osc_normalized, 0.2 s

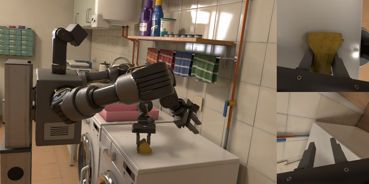R 582 -323 1049, 76 8 -64, -50 -56 -66, 35. L 451 -88 866, -7 -30 -95, -98 21 1, 37. Base. Camera -50 -1242 1375, 36 92 -18, 93 -35 8

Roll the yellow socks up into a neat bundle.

[0.000, 0.000, 0.000, 0.000, 0.000, 0.000, 0.36, 0.000, 0.000, 0.000, 0.000, 0.000, 0.000, 0.32, 0.000, 0.000, 0.000]
